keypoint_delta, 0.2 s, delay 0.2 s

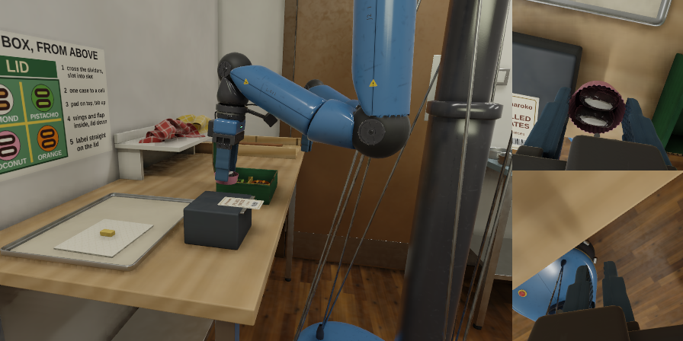R 201 220 1251, -7 100 5, 58 0 81, 14. L -65 187 721, -9 100 1, 18 1 98, 54. Base. Camera 1100, 1 24 97, 100 -3 0

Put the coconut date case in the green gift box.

R500500500 L536510563501503486503497495 B500500500
